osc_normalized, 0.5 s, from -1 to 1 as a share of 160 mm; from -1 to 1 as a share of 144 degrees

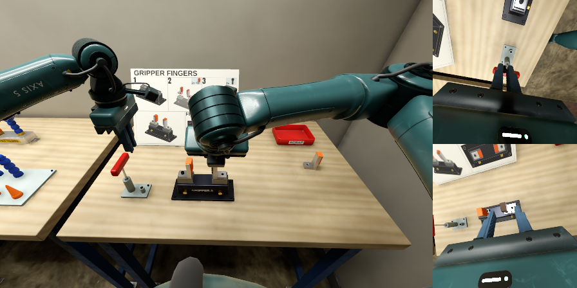R 425 -54 184, 57 -8 -82, -16 -99 -1, 40. L 496 166 177, 0 0 -100, -99 16 0, 9. Base. Head -8 39. Camera 114 -11 468, 77 -10 -63, -13 -99 0

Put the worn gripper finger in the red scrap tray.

[-0.032, 0.106, -0.052, -0.003, -0.010, -0.004, 0.27, 0.000, 0.000, 0.000, 0.000, 0.000, 0.000, 0.99, 0.000, 0.000, 0.000, 0.000, 0.000]
